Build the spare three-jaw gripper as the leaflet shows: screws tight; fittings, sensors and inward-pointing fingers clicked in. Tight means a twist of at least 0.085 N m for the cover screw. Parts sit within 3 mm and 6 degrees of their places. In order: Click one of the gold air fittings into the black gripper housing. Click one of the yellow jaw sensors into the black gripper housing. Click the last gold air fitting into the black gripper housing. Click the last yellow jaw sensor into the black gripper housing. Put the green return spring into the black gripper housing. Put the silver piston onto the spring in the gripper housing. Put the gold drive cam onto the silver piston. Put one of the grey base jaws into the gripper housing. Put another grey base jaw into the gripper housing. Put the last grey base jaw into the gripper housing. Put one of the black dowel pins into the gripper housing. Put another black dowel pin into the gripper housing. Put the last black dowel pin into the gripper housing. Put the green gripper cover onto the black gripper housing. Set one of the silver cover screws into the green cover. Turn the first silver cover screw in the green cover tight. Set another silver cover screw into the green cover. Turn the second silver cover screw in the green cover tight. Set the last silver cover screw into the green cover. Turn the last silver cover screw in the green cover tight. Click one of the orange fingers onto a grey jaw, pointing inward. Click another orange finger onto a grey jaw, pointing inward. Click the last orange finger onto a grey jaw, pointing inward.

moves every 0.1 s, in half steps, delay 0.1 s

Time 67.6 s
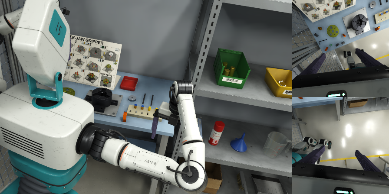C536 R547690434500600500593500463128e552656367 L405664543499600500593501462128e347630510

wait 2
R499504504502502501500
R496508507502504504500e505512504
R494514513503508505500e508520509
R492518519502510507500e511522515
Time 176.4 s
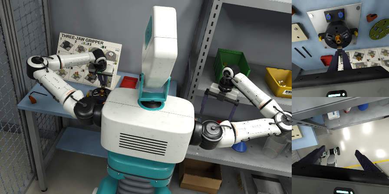C536 R612702498500600499588500453128e657659442 L464718569507588547401501514015e401652491

L500508500
hold
hold
hold
L500500500
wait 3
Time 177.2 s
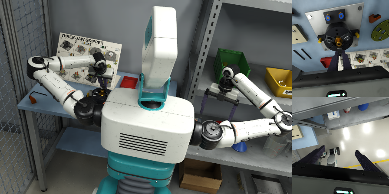C536 R612702498500600499588500453128e657659442 L464720569507588547401501514015e401653491

L500500500
L500502500
L498504499
L500506497500502500500
L500506497
L500506500
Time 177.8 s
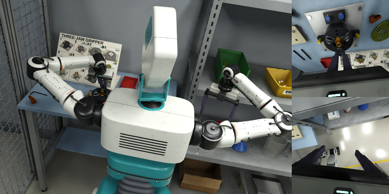C536 R612702498500600499588500453128e657659442 L464721569508588547401501514015e401653491

L499506502
L499506502
L500508500
L500510500
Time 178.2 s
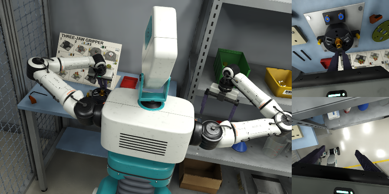C536 R612702498500600499588500453128e657659442 L464723569507588546401501514015e401654491

L501510498
L501508498
L500506500
hold
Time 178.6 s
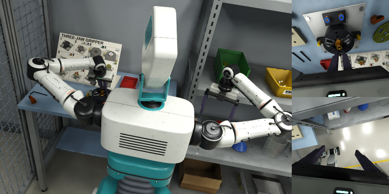C536 R612702498500600499588500453128e657659442 L464725569507588547401501515015e401655491

hold
hold
L500500500500500500514
L500500500500500500511
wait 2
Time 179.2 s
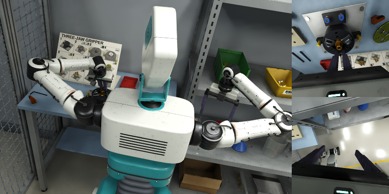C536 R612702498500600499588500453128e657659442 L464725569508588547401501515025e401655491

hold
hold
L498490499
L498470499
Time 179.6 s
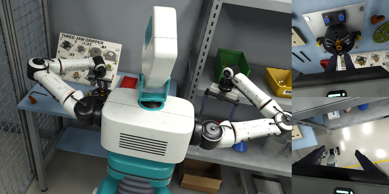C536 R612702498500600499588500453128e657659442 L464725569508588546401501515026e401654491

L508454496497506500500
L523448491492520504500
L548466478486530507503
L578496464485534511500e540474539
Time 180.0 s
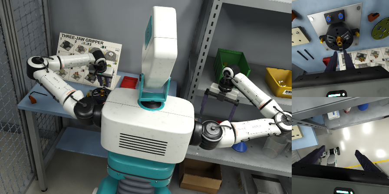C536 R612702498500600499588500453128e657659442 L468715567510590542403500524026e403651493

L596520455485536511500e557472551
L600526453485538511495
L598524455485538511500
L600522453485538511500
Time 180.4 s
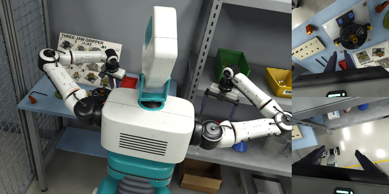C536 R612702498500600499588500453128e657659442 L488719557512595529413496550027e416646504

L601522455484536510500
L601522455485536508500e589494546
L597524456487538510500e593498542
L596526458485538511500e598506539
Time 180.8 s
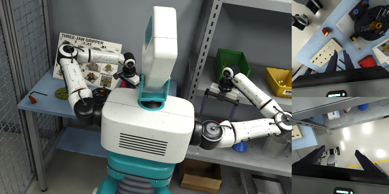C536 R612702498500600499588500453128e657659442 L510724547510598515431496572024e436645514

L595528459485536511500e601514533
L589530460487536510500e601520526
L568532469488532508500e581522516
L535534483492522506500
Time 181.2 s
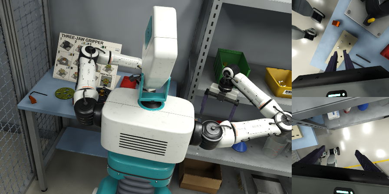C536 R612702498500600499588500453128e657659442 L529730538503600502454500589024e457649520

L512530495497514503500
hold
hold
hold
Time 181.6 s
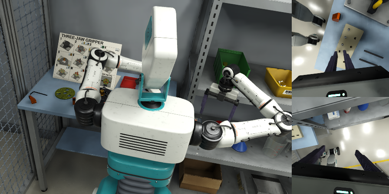C536 R612702498500600499588500453128e657659442 L532735537501600499462501592024e460651521

hold
hold
L498508496
L498518493
L498520496
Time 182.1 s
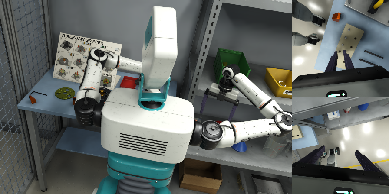C536 R612702498500600499588500453128e657659442 L532737536501600499462501592024e460652521

L498516499
L500510500
L500506500
hold
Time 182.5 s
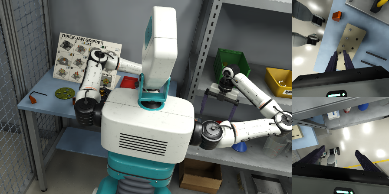C536 R612702498500600499588500453128e657659442 L532739536501600499462501592024e460653521

L500500500
L500500500500500500476
hold
hold
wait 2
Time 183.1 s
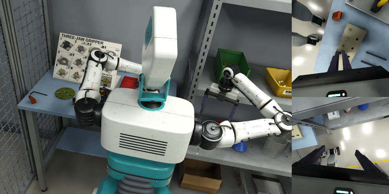C536 R612702498500600499588500453128e657659442 L531739536501600499462501592004e460653521

hold
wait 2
L500478500
L497458500
L475446508
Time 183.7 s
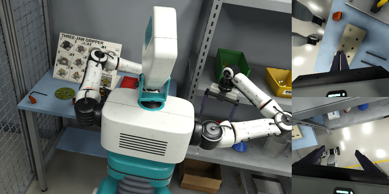C536 R612702498500600499588500453128e657659442 L532736536501600499462501592004e459651521

L450446518
L427454530499500502500
L411466537
L405472541
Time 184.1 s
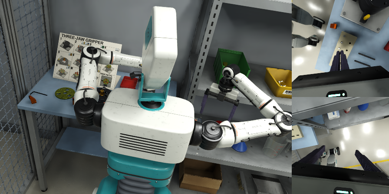C536 R612702498500600499588500453128e657659442 L519726541501600499462501592004e446647518

L403474541
L403474541e434492476
L404472542e441492474
L407472539e448496475
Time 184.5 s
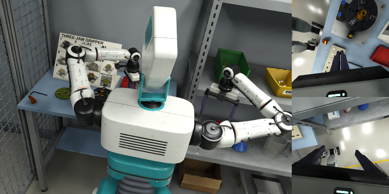C536 R612702498500600499588500453128e657659442 L498720550501600499462501592004e431646513

L408472538
L408472540
L412478539
L436504530
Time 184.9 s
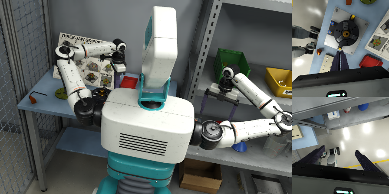C536 R612702498500600499588500453128e657659442 L478714559501600499462501592004e422647508

L462532517
L484544507
L495538503
L499522502
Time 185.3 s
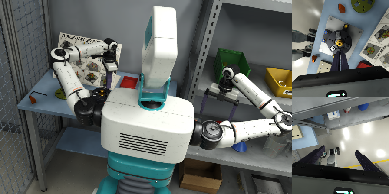C536 R612702498500600499588500453128e657659442 L471720562500600499462501592004e420650508

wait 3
L500500500
hold
hold
L500502500
L500504500
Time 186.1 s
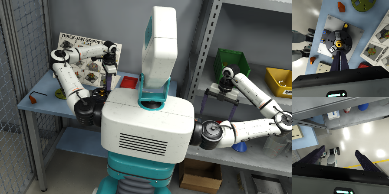C536 R612702498500600499588500453128e657659442 L470722562500600499462501592004e419651508

L498506499
hold
L500504500
L500506500
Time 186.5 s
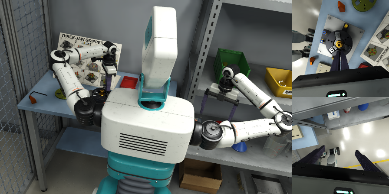C536 R612702498500600499588500453128e657659442 L470722562500600499462501592004e419651508

L500508500
L500508500
L500508500
L500510500
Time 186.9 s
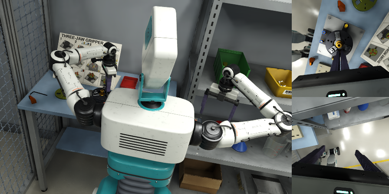C536 R612702498500600499588500453128e657659442 L470724562500600499462501592004e419652508

L500510500
L500510500
L500506500
hold
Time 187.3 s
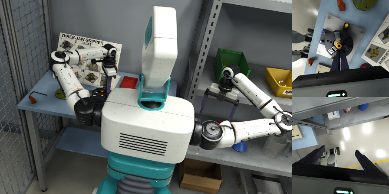C536 R612702498500600499588500453128e657659442 L470726562500600499462501592004e419653508

hold
L500500500500500500515
L500500500500500500510
hold
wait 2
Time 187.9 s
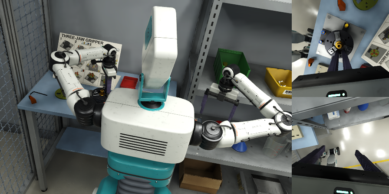C536 R612702498500600499588500453128e657659442 L470726562500600499462501592014e419653508

hold
L500490500
L502472501e503482497
L502452501
L501440498
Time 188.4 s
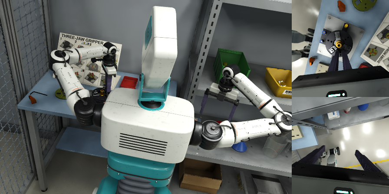C536 R612702498500600499588500453128e657659442 L470720562500600499462501592014e419650508

L520452488500500500510
L555484478
L581510472
L592520468
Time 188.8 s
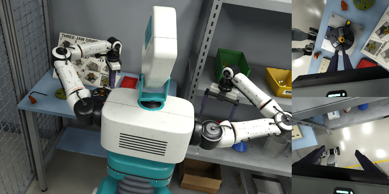C536 R612702498500600499588500453128e657659442 L481716558500600500462500592024e424647510

L595522465e550494524
L593522464e552494523
L593522464e554498522
L595522465e562500523
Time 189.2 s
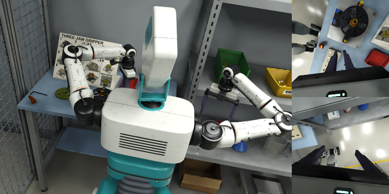C536 R612702498500600499588500453128e657659442 L501720550500600500462500592024e436646515

L592522465e568500521
L591520464
L591520464
L594520467
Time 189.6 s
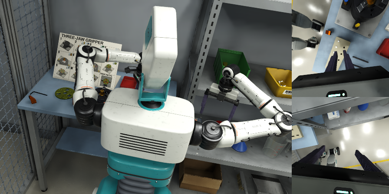C536 R612702498500600499588500453128e657659442 L521725542500600499462501592024e451646519

L588526470
L581530472
L561534478
L532534490
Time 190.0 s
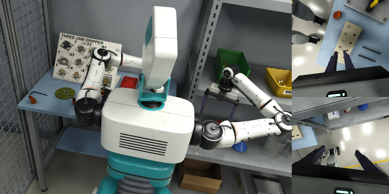C536 R612702498500600499588500453128e657659442 L539731536500600499462501592024e467650520

L510526498
L501512498
hold
hold
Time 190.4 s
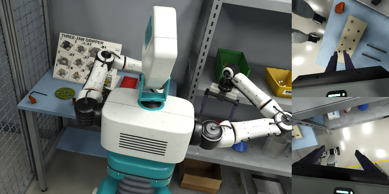C536 R612702498500600499588500453128e657659442 L540735536500600499462501592024e468652521

hold
hold
L501508496
L501516493
L501520493
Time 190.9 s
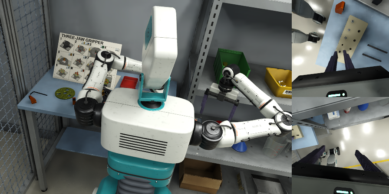C536 R612702498500600499588500453128e657659442 L540736535500600499462501592024e468652521

L501518496
L501512498
L500506500
hold
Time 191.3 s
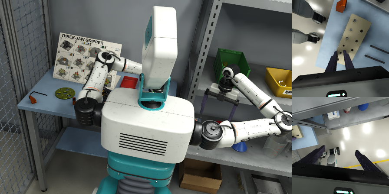C536 R612702498500600499588500453128e657659442 L540739535500600499462501592024e468654521

L500500500
L500500500500500500476
hold
hold
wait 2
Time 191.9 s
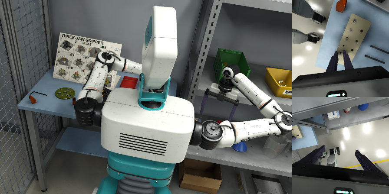C536 R612702498500600499588500453128e657659442 L540739535500600499462501592005e468654521

hold
hold
hold
L500480500
L497460500
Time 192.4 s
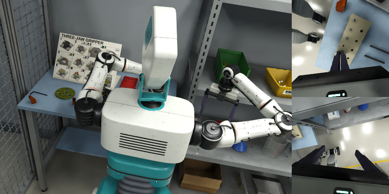C536 R612702498500600499588500453128e657659442 L540738535500600499462501592004e468653521

L482448503
L461448506
L436456514e438470492
L415466517
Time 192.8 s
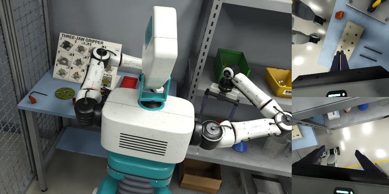C536 R612702498500600499588500453128e657659442 L532727536501600500462500592004e459647520

L406472518
L404472518
L405476519
L404478521
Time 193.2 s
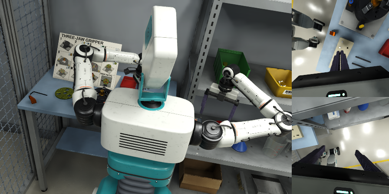C536 R612702498500600499588500453128e657659442 L511721540501600500462501592004e440645516

L405476519
L405474517e432492466
L405472517
L404474518
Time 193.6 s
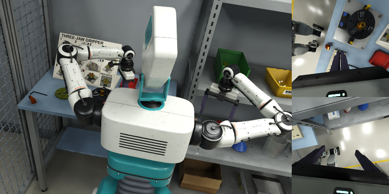C536 R612702498500600499588500453128e657659442 L490716544501600500462501592004e424644509

L405478519
L405480517
L403488515
L408498516
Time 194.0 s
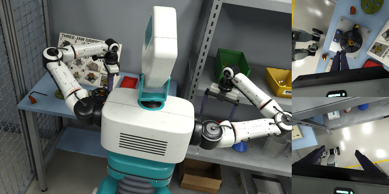C536 R612702498500600499588500453128e657659442 L469711548501600500462501592004e411647500

L437524512
L471548507e486514491
L492550504
L500536503
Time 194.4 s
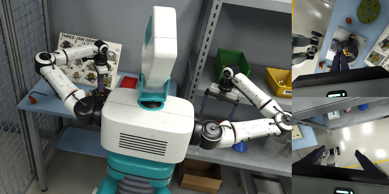C536 R612702498500600499588500453128e657659442 L460719550500600499462501592004e407651498

L502520501
hold
L501500498
hold
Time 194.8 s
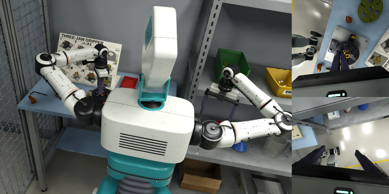C536 R612702498500600499588500453128e657659442 L461722550500600499462501592004e407652498

hold
L502500501
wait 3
L500502500
L500504500
L500504500
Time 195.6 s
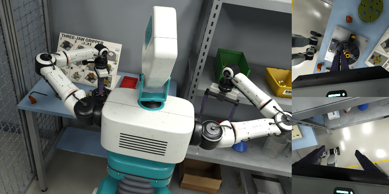C536 R612702498500600499588500453128e657659442 L461722550500600499462501592004e407652498

L500504500
L500506500
L500506500
L500506500
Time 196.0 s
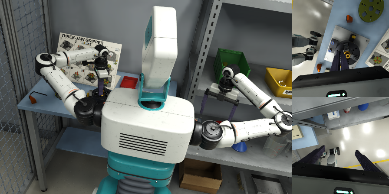C536 R612702498500600499588500453128e657659442 L461723550500600499462501592004e407652498

L500508500
L500510500
L502512501
L502510501
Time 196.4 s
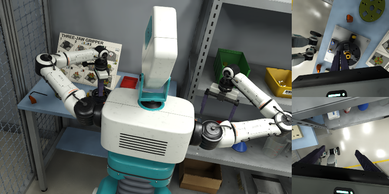C536 R612702498500600499588500453128e657659442 L461725550500600499462501592004e407653498

L502510501
hold
L500504500
hold
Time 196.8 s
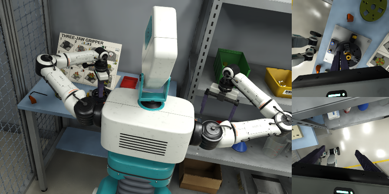C536 R612702498500600499588500453128e657659442 L461726550500600499462501592004e407653498

hold
L500502500500500500514
L500502500500500500510
hold
hold
